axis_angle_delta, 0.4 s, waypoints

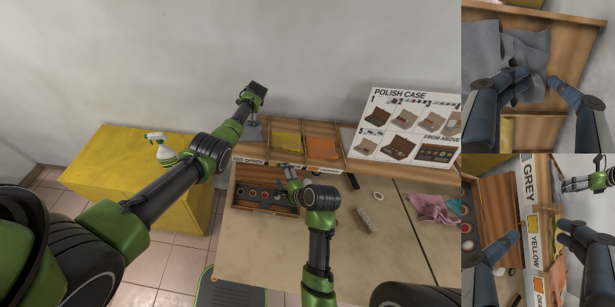R 505 -133 1170, 85 34 -41, 43 0 90, 52, tips 0 -35 145, 12 34 147, -12 34 147. L 817 3 1157, 6 0 -100, 100 1 6, 26, tips 0 22 145, 12 -21 147, -12 -21 147. Base. Camera 108 10 1811, 59 9 -80, 14 -99 0

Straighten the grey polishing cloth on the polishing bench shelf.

right position: 0.0 0.0 0.0; gripper: 5.3; thumb: 0.0 0.0 0.0; index: 0.0 0.0 0.0; middle: 0.0 0.0 0.0
left position: 0.1 -0.1 -1.3; rotation: 0.21 -0.58 -0.78 0.8; gripper: 2.6; thumb: 0.0 0.1 0.0; index: 0.0 0.0 0.0; middle: 0.0 0.0 0.0
base: 0.0 0.0 0.0
